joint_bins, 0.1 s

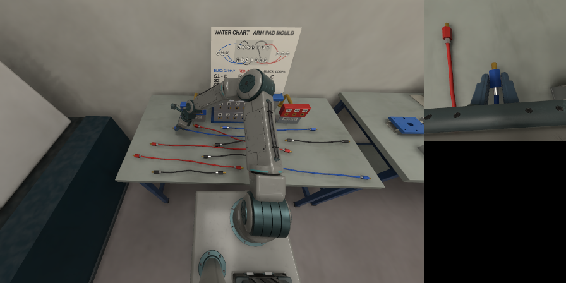R joints 3 60 43 94 -15 19 -51, 574 368 860, 8 57 -82, 99 -13 0, 19. Torso joints 536. Base. Head 0 55. Camera -4 150 1537, 57 0 -82, 0 -100 0

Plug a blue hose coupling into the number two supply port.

121 122 122 127 132 125 140 0 128 128 128 128 128 128
